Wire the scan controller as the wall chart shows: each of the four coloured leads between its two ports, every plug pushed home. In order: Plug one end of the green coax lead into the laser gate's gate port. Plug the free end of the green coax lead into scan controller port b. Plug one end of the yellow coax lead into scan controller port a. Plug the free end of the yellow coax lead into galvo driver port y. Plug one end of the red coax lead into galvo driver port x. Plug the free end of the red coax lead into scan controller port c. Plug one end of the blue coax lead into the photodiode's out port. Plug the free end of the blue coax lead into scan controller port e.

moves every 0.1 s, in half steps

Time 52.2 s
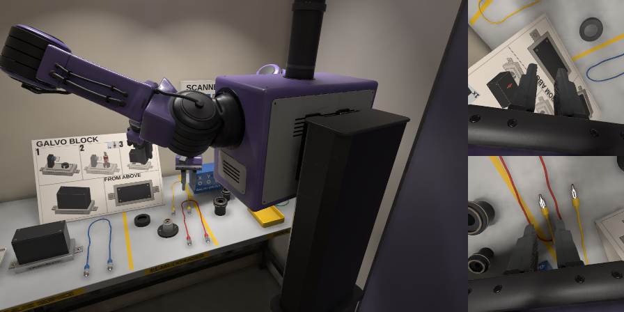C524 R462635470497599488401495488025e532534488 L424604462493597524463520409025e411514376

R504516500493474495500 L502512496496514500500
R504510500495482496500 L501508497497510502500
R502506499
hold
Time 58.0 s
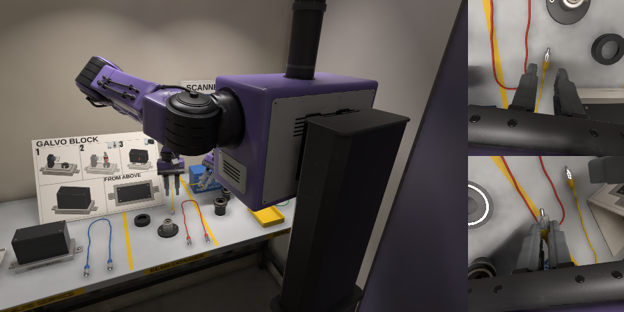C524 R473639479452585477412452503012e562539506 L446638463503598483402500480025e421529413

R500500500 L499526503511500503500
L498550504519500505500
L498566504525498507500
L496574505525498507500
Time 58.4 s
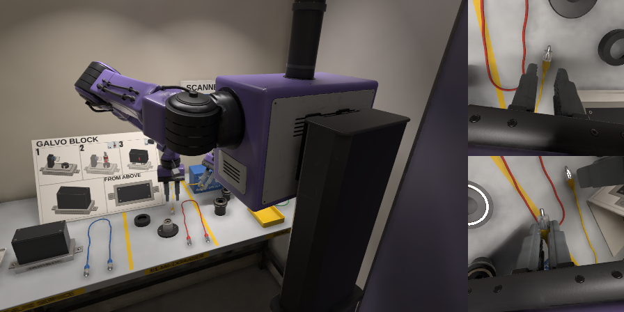C524 R473639479453585477412452503012e562539506 L445644464501600491402499480025e421531412

L498574504521498504500
L498562504
L501548502
L502532499
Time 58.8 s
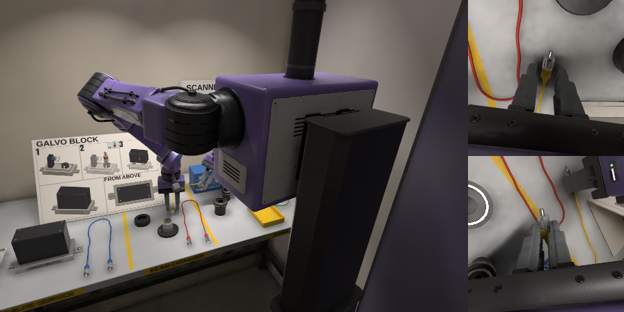C524 R473639479453585477412452503012e562539506 L445656464499600499402499479025e421538413

L502522499
L502514499
hold
hold
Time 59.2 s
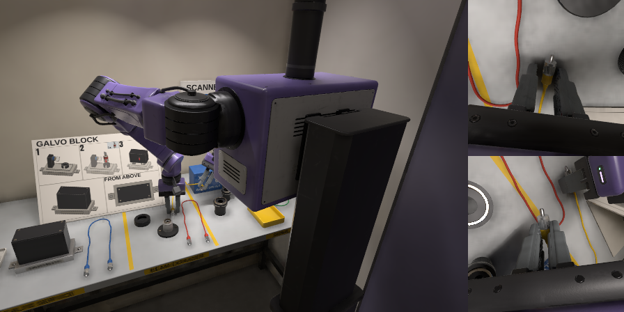C524 R473639479453585477412452503012e562539506 L445658464499600500402499479025e421540414

hold
L500500500500500500475
hold
R500500500
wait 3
L499488498
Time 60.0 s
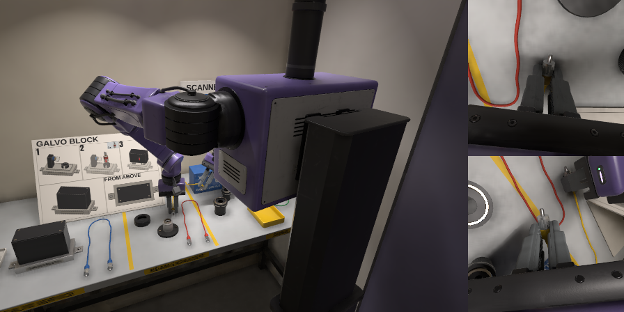C524 R473639479453585477412452503012e562539506 L445658464499600500402499479013e421540414

L499472498
L499446498
L498424501
L501414502
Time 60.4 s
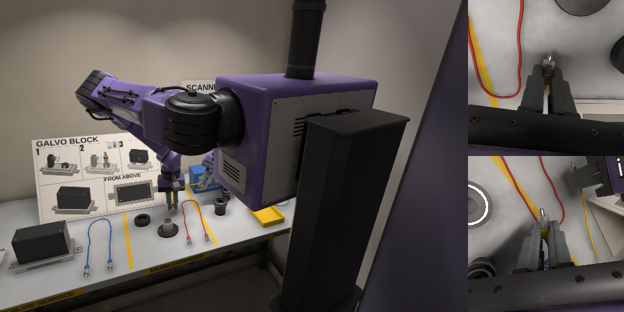C524 R473639479453585476412452503012e562539506 L445653464499600500402499479013e420535412

L501414502
L501432502
L501452502
L500474500
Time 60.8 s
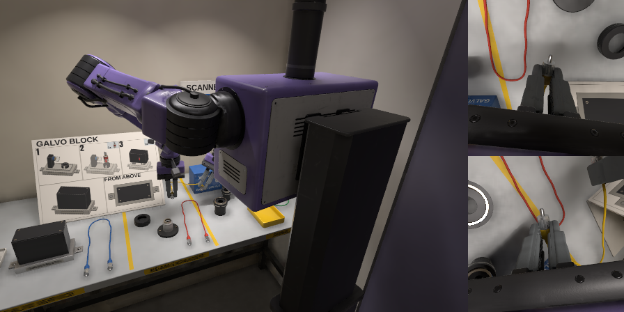C524 R473639479452585477412452503012e562539506 L445640464499600500402499479013e419527408

L500488500500500500500
L500496500
hold
hold
R499490505500504500500 L500494504501496502500
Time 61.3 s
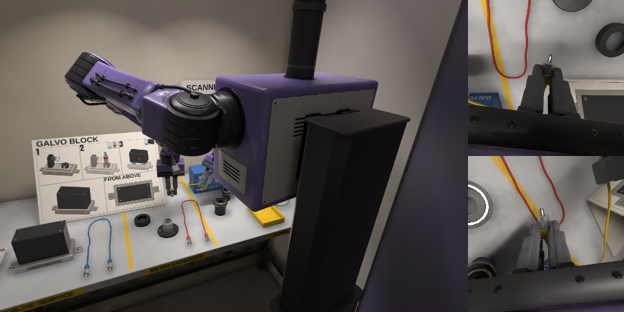C524 R473639479453585477412452503012e562539506 L445638464499600500402499479013e419526408

R496476516499508498500 L500484512503490501500
R491450533501514497500 L500466525505478501500
R487426549500520496500 L499450535508468502500
R480406562499526494500 L501436546513460502500
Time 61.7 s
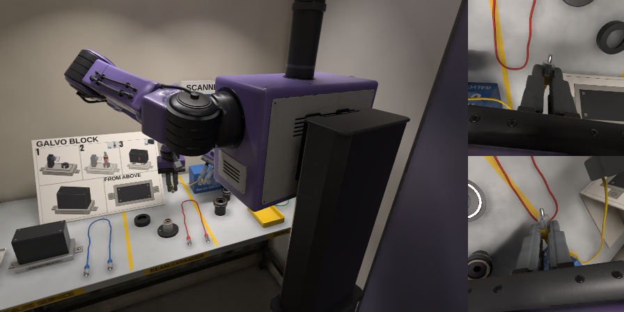C524 R472633483452585480412453509012e563535506 L445634467498600502405499470013e419524408

R476394571499530494500e513432495 L499428551515456503500
R473390578499534494500e509434492 L499426554515454503500
R474390579501534495500 L495424556514452501500
R475390581500534496500 L495424556516452500500
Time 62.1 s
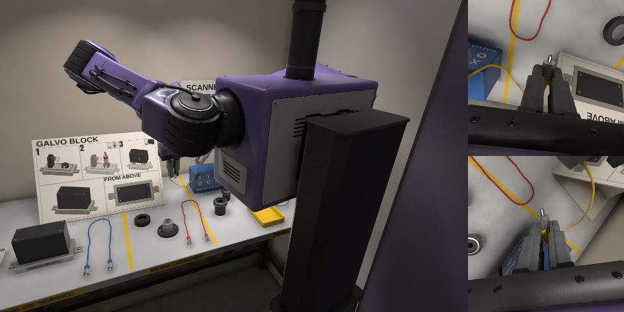C524 R468616495452587487414456524012e566525505 L445622475496599509415501447013e420519407

R478388582500534496500 L494424559516450500500
R478388579500534496500 L496424558517452497500
R478388575501534497500 L496424558517452497500
R477388573501532497500 L498422557519452496500
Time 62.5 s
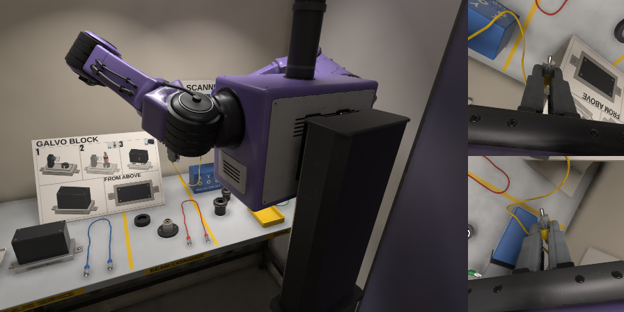C524 R465598508453588496419458540012e567517504 L444610484493598517432508427013e421515407

R475386574500532500500e491454480 L498424557519452496500
R475390577500532500500 L497424555519452494500
R475394574500532500500 L496428553518454495500
R479408567500530500500 L497434548517460493500
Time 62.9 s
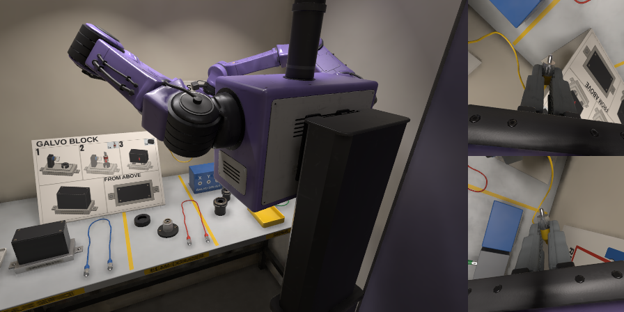C524 R461581520453588504427458554012e565510501 L444598492490597524455517413013e423511407

R483422558501526502500 L498444540513466495500
R487444542501520502500 L500458528511476496500
R491460528501512502500 L499472519508484498500
hold
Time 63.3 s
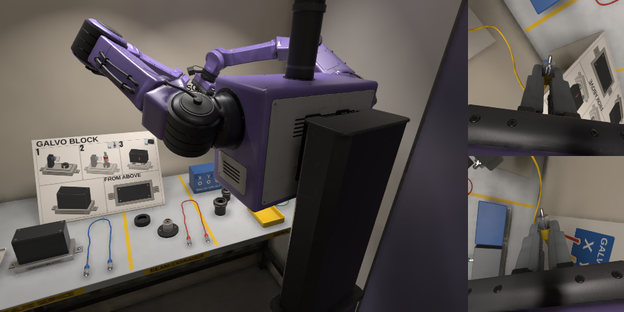C524 R459570527454588510434458563012e563507498 L444591498488595529470524408013e425509408

R499488505 L500494504502496499500
hold
hold
R500500500
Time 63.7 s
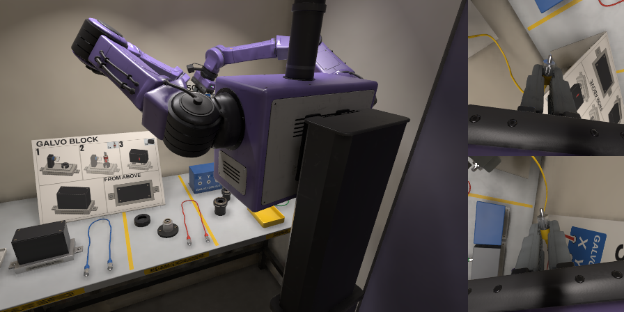C524 R459569528453588511435458563012e563507498 L444590498488595529471525408013e425509408

hold
hold
R508502498499504498500 L504498500501496497500
R518506495496508498500 L508498498501490495500
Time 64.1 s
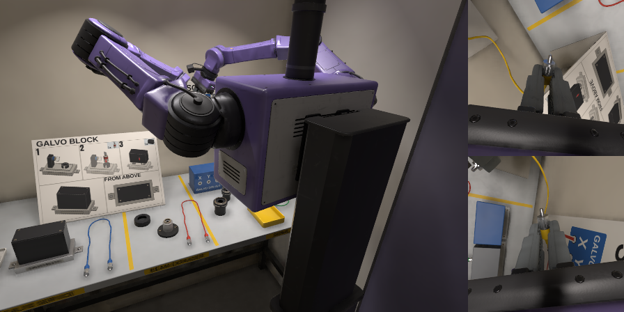C524 R459569528454588511435458563012e562507498 L444590498488595529472525407013e425509408

R535510489494514494500 L516498496505480488500
R551514485491520489500 L523498492507472484500
R565518477489526485500 L529496490509464479500
R572522473488530484500 L533496490509460476500
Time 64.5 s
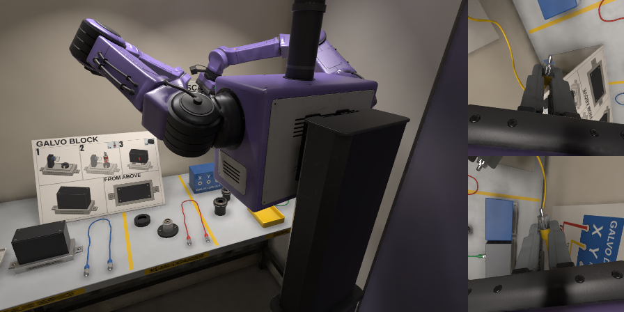C524 R464570527457590511439462569012e567504498 L446590498491595531483529406013e424510407

R576524468488532484500 L535496489510458473500
R579524469488534484500e536466486 L539496487509458472500
R579522469488534484500e535466485 L540496486507458473500
R579520469488534484500e534466483 L538496485506458471500
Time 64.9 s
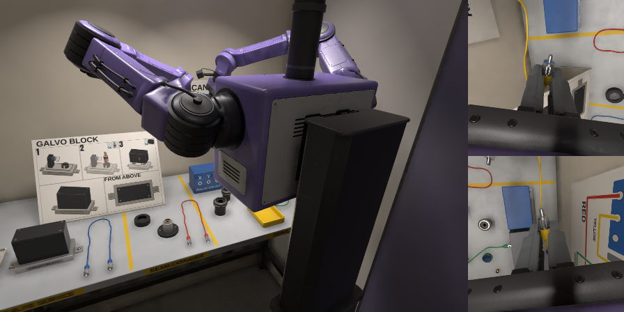C524 R478574521468594512451473583012e573499496 L453590495498594535513535407013e422511405

R577520470491534484500 L539496487506458471500
R578520471491534484500 L537496488506458471500
R576520472493534483500 L536496486505456472500
R578520471493534483500 L538496485504458470500
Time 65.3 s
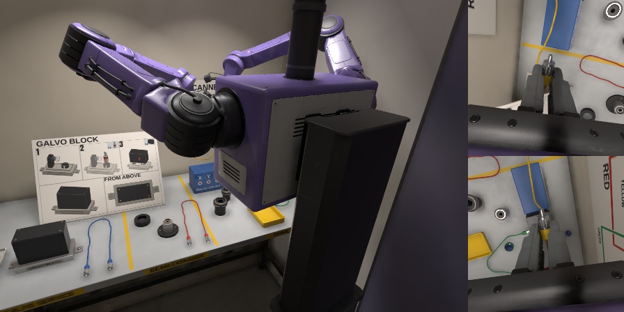C524 R490577516478597512466481592012e578494494 L460589493504592538540533415013e420512403

R577522470495534482500 L536496486504458470500
R577524470496534484500 L536498486503458468500
R574524469496534484500 L536498486501458469500
R574524469497534486500 L537498488501458469500
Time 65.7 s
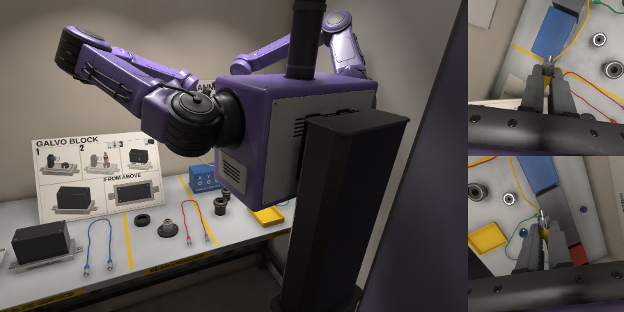C524 R502581511489599513482485597012e583491491 L466589491510591541564526427013e419513401

R571526471497534486500e516480479 L533504490498458471500
R566530474498534488500 L531514494494458473500
R554538478497534490500 L526526497489458476500
R546546483497534495500 L522538501484456479500
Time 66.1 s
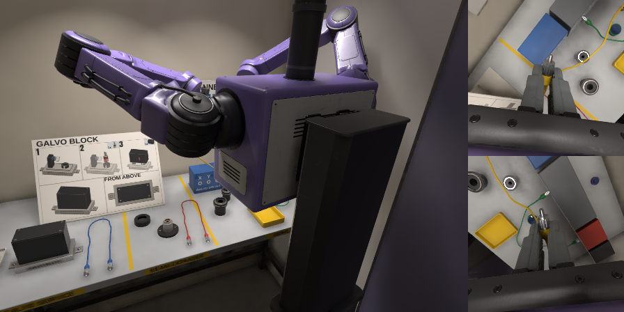C524 R513586507498599512500488599012e585488488 L472590490514590542582513444013e418516402

R533550490496534498500 L516548507478456482500e519512542
R527554494496532500500 L515558510476456486500
R523556496494532501500 L514560513475456489500
R519558494495530503500 L514562513476456491500
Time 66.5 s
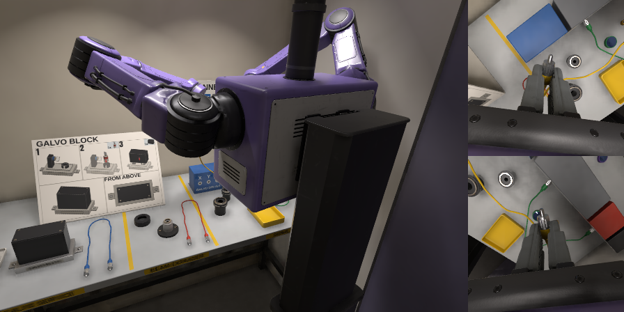C524 R517594505501599510518490598012e585490490 L475598492513593533594500465013e422518409

R519558494495530503500 L514562513476456491500
R518558495497532502500 L511562512477456492500
R516558496496532500500 L511560512475454493500
R516558496496532500500 L510560510476454495500
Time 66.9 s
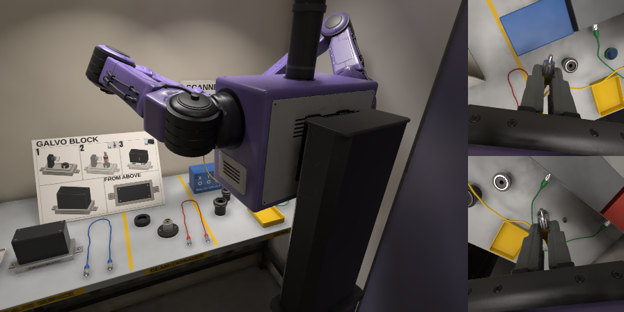C524 R520603504501600507535493593012e583493493 L477608494510597524599492490013e426523417

R516558496496530500500 L511560512476454495500
R518558495496530500500e480518514 L511560512477454497500
R518556495496530500500 L511558512477456500500
R517554493496530500500 L512556509478456501500
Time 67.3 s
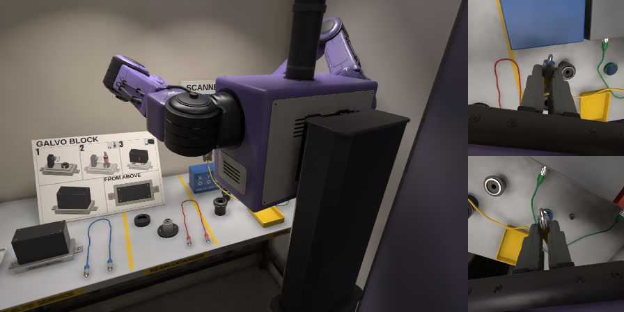C524 R523613503502600504551495586012e580497495 L479618496508599513598490516013e432529425

R515548494497528502500 L510550510480460502500
R515542494498524501500 L509544508485466502500
R511530496498518501500 L507532508489474501500
R507520496 L505522504494484501500
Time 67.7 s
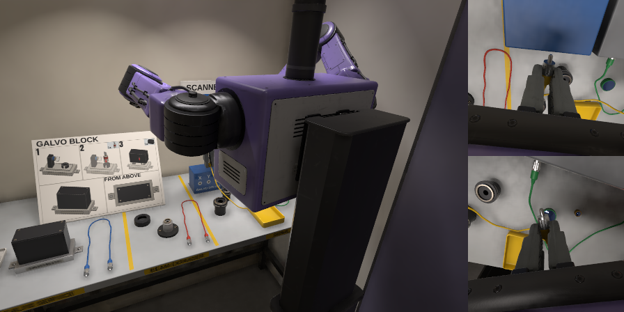C524 R525620503502600502562497578012e577500497 L481625498505600504593494537013e439534430

R503510498 L503512501496492500500
R501506497500502500500 L500504500498496501500
R500502500
L500500500
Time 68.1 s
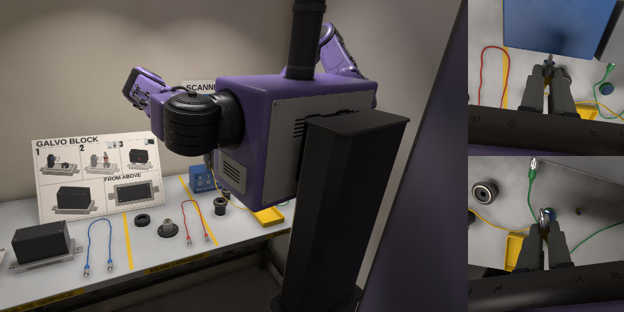C524 R525622502502600502564497577012e577501498 L481627499505600502591495541013e440535431

hold
hold
L504508491
L508522482
L515546470
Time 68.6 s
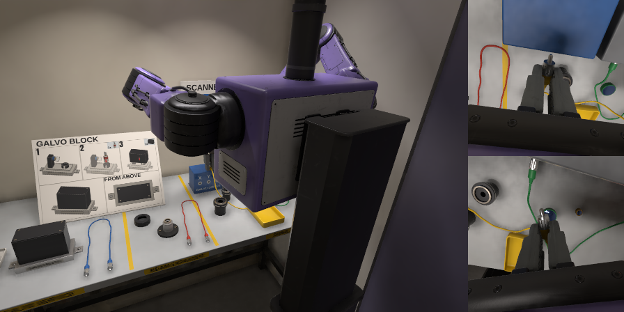C524 R525622502502600502564497577012e577501498 L481628498505600502591495541013e440535431

L520566466499500498500
L516584472
L510590485
L502580499
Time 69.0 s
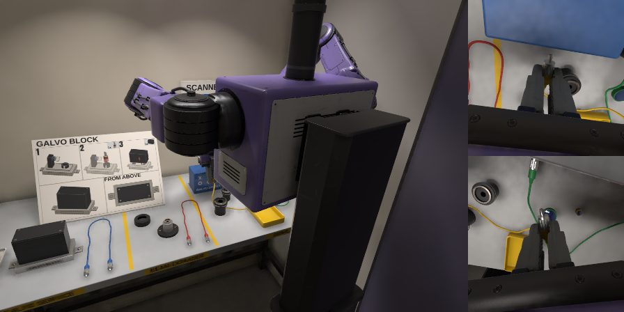C524 R525622502502600502564497577012e577501498 L484641493505600502591494541013e440542431

L497562506
L494536513
L491518517
L490504522
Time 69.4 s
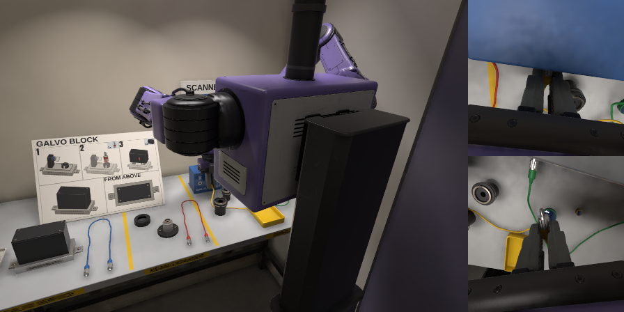C524 R525622502502600502564497577012e577501498 L483647495505600502591494540013e443547432

L490500522
L492498523
L489498520
L490498519
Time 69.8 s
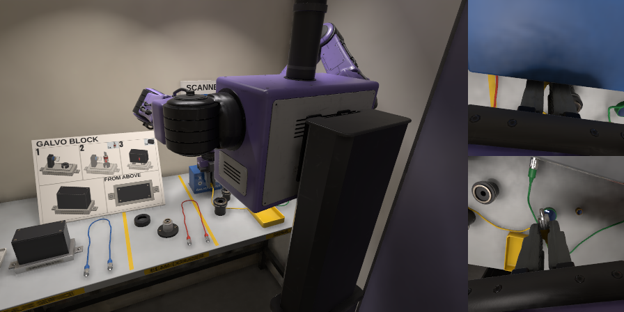C524 R525621502502600502564497577012e577501498 L482647497506600501591494541013e444549433

hold
hold
hold
hold
L493500511
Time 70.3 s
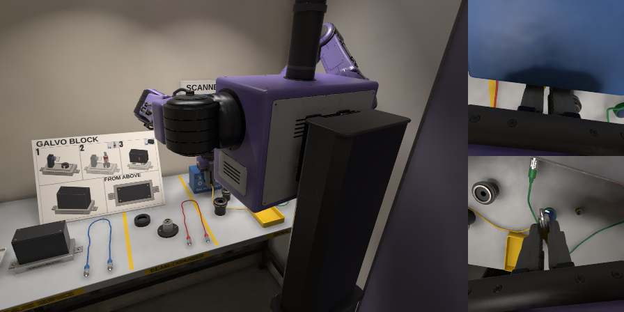C524 R525621502502600502564497577012e577501498 L482647498506600501591494541013e445549433

L492500514
hold
hold
L494500506
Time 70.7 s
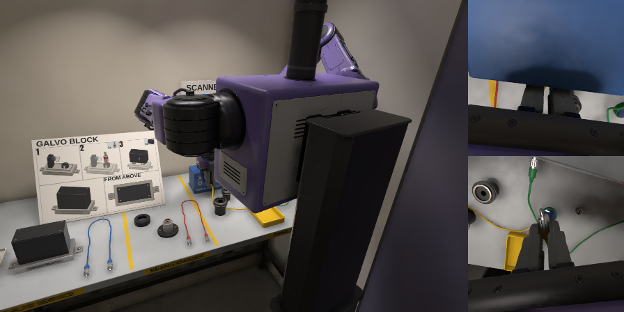C524 R525621502502600502564497577012e577501498 L482647498506600500591494541013e445550434

L499500498
L500500496
hold
hold
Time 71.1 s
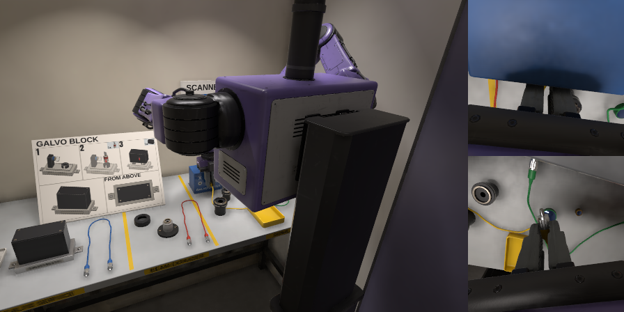C524 R525622503502600502564497577012e577501498 L482647498505600502591494541013e444549433

hold
L501500497500500500515
hold
hold
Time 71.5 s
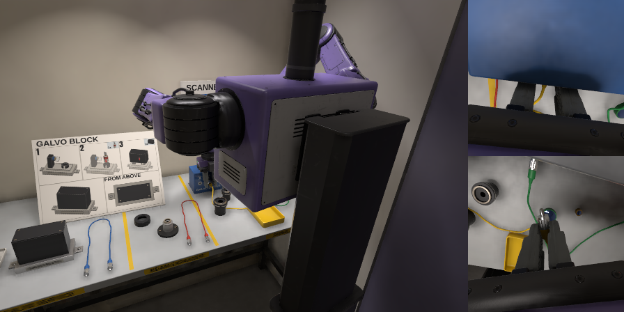C524 R525622502502600502564497577012e577501498 L482647498505600502591494540028e444549433

hold
L500498500
L500488500
L502474499
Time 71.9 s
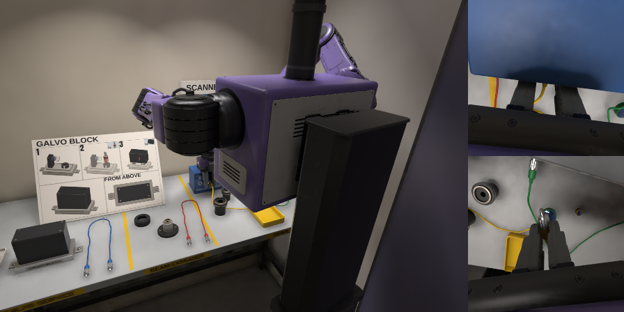C524 R525622502502600502564497577012e577501498 L482647498505600502591494541028e444548433

L502448499
L502426499
R497500499500502500500 L499414498
R491500500501506502500 L494418497
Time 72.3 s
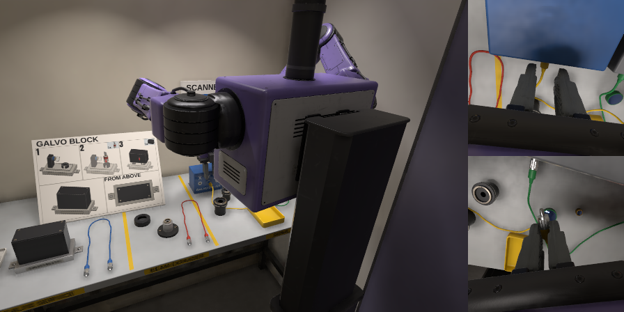C524 R525622502502600502564497577012e577501498 L482637498505600502591494541028e441542432

R475504505502514503500 L484436493500500500500
R459506509503522505500 L473458490501500497500
R441510513504530507500 L462476485502500496500
R427512517505538509500 L452490481
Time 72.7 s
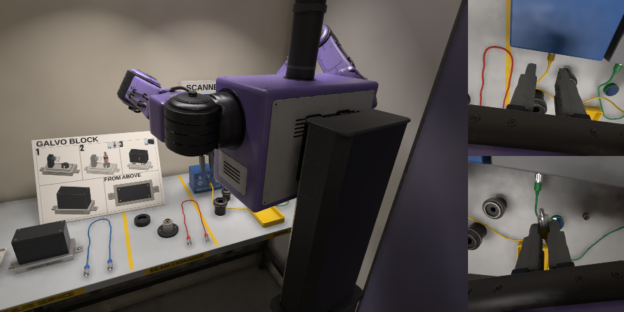C524 R518623504500600503573498568012e573502498 L478628496507600503591493541028e437536429

R418514517505540509500 L448496477502500496500
R420514518503542510500 L449500476502500496500
R429512517503536510500 L456500479
R443510517503532510500e459516496 L462500482502500496500
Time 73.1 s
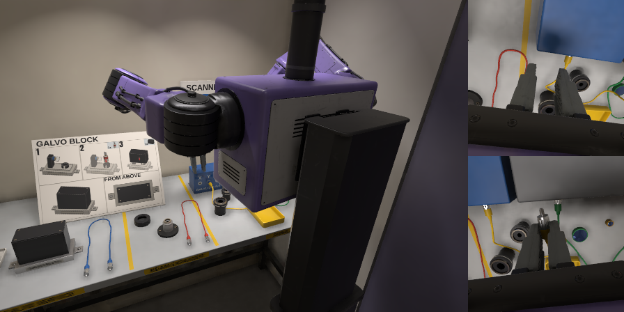C524 R506625507496600505586501550012e565506498 L470628493508600505591490540028e430535424

R459508512502522508500 L472500488
R473506509501514506500 L482500492
R484504504502508503500
R494502501501504502500 L496500498
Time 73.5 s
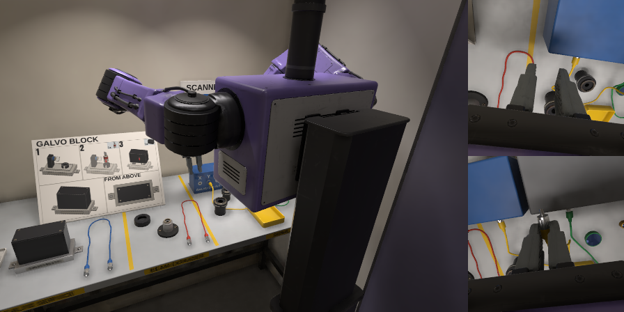C524 R501626508494600507590503543012e561508498 L467628491509599505591489540028e428535421

hold
hold
hold
R506508490
R511518480
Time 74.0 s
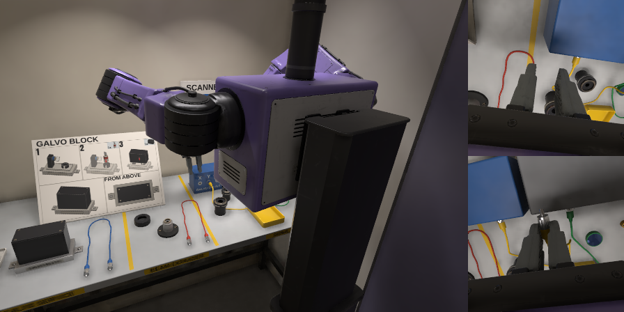C524 R501626508494600507591503542012e560508498 L467628491509599505591489540028e428535421

R518540467
R521558460
R516578468
R510586481
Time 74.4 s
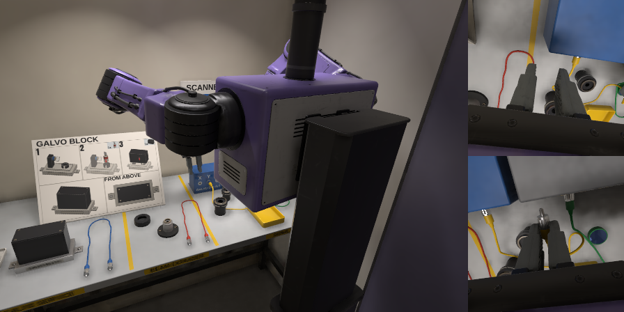C524 R504634503494600507591503542012e556510497 L467628491509599505591489540028e428535421

R501578497
R496558505e469542502
R494534513
R492516518
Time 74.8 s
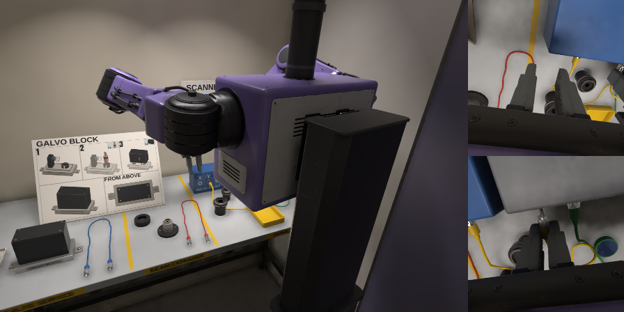C524 R504645503494600507591503542012e551518498 L467628491509599505591489540028e428535421

R490506522
R490502522
R490500522
R491498524
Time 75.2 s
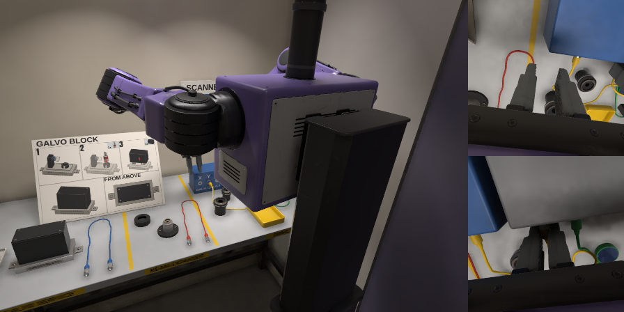C524 R502646505494600506591503542012e552520499 L467628491509599505591489540028e428535421

hold
hold
R495500515503500501500
hold
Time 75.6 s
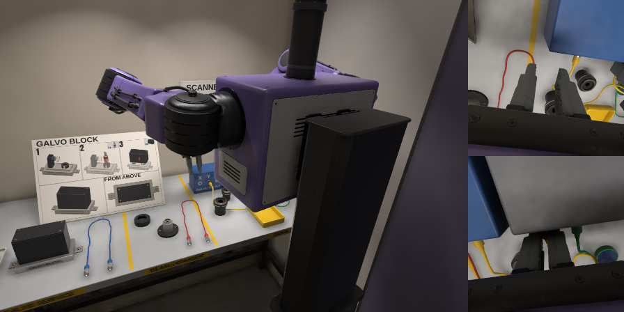C524 R502646507494600506590503543012e553521500 L467628491509599505591489540028e428535421

hold
hold
R495500512
R495500515
hold
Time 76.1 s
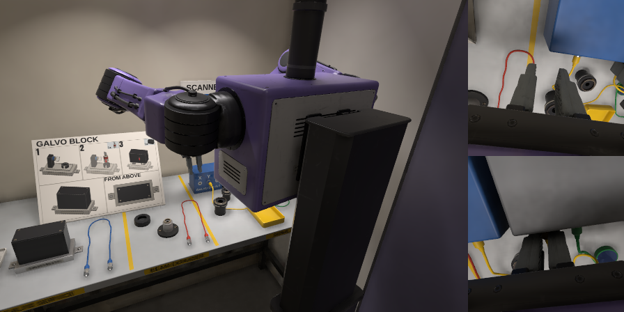C524 R502646507494600506590503543012e553521500 L467628491509599506591489540028e428535421

hold
R499500505
R503498498
R504498495
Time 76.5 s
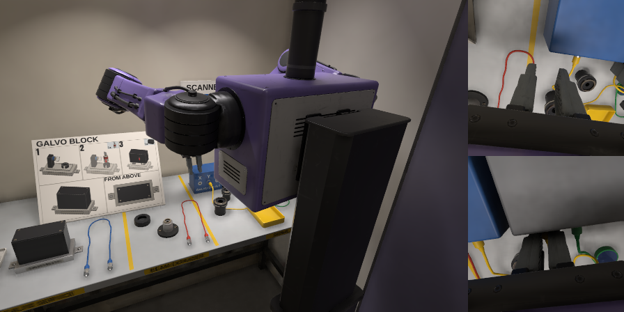C524 R502646507494600506590503543012e552521500 L467628491509599505591489540028e428535421

hold
hold
hold
R505498497
hold
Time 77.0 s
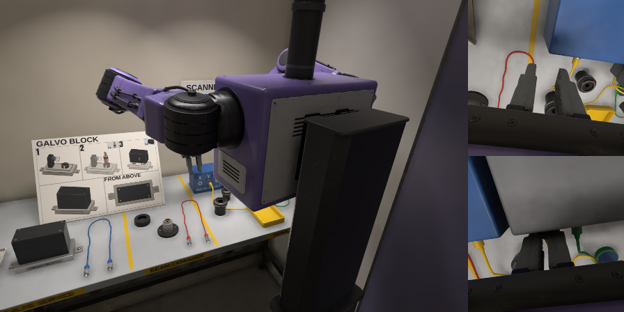C524 R502646507494600507590503543012e552520499 L467628491509599505591489540028e428535421

R505498497500500500515
hold
hold
hold
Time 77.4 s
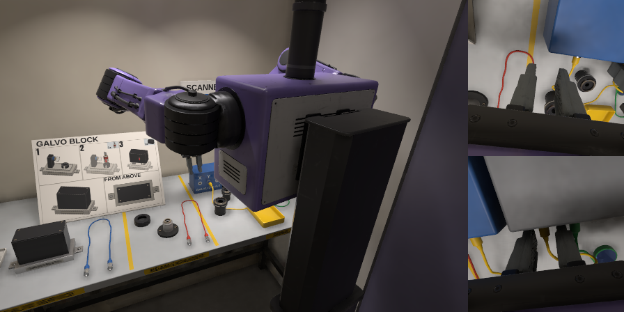C524 R503646506493600507590503543027e552520499 L467628491509599505591489540028e428535421

R498494501
R497480499
R499456498
R499428498
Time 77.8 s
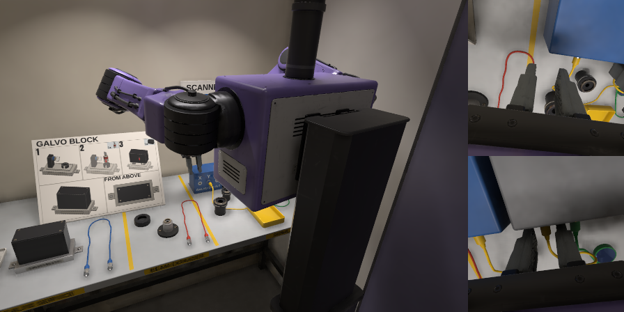C524 R502643507494600507590503543027e553518499 L467628491509599505591489540028e428535421

R501412497500500500503 L502498499500504500504
R496410498500496500500 L499498498500506500500
R494428497500492500500e528452489 L497496495503514501500
R488450495501486502500 L495494491505524501500
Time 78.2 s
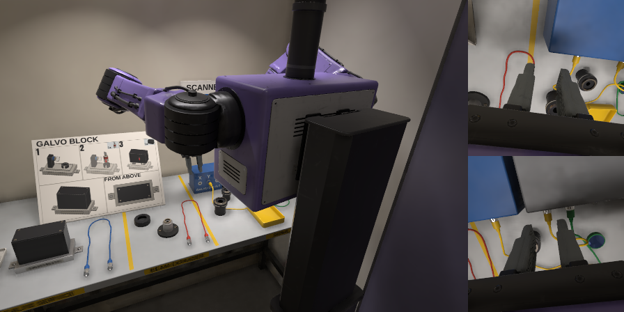C524 R502630506493600507590503544030e559509498 L467628491509599505592489538032e427535421

R483468491500480504500 L493490488508536502500
R480476489501474506500 L492488486511544503500
R479480487501472506500 L491486484511546503500
R479482487503470505500 L494486485511548503500
